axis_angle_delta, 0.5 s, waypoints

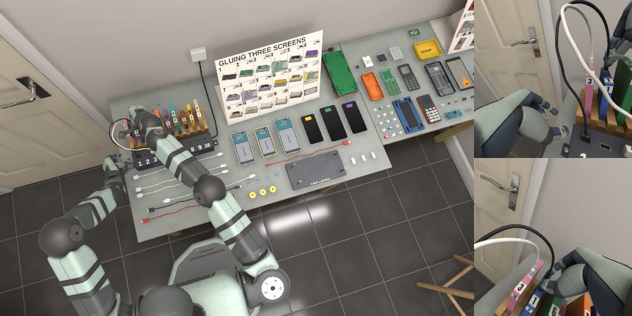R 708 89 180, 1 40 -92, 100 3 3, 1, tips 13 29 104, 13 48 105, 6 38 53, -8 36 47. L 611 165 105, 44 -44 -79, -70 -71 0, 14, tips 13 -21 105, 13 -58 105, 5 -37 62, -8 -34 55. Base. Camera 200 -135 1253, 25 -9 -96, -28 -96 2

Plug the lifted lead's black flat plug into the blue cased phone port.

right position: 0.0 0.0 -0.3; gripper: 0.0; thumb: 0.1 0.8 -0.2; index: 0.1 -0.8 -0.2; middle: 0.0 0.0 0.0; ring: 0.0 0.0 0.0
left position: 0.0 0.0 0.0; gripper: 1.4; thumb: 0.0 0.0 0.0; index: 0.0 0.0 0.0; middle: 0.0 0.0 0.0; ring: 0.0 0.0 0.0
base: 0.0 0.0 0.0
